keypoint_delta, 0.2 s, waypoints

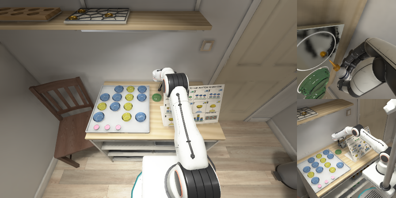R 287 759 832, 94 35 2, -18 44 88, 28, tips 21 39 177, 34 87 179, 9 88 178, -14 59 84, -30 57 76. Base. Head 0 50. Camera 828, 0 77 64, 100 0 0

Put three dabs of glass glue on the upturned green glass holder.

R498507499498506513504494487t501505499i499497499m500497499r500500500l501500500 B500500500
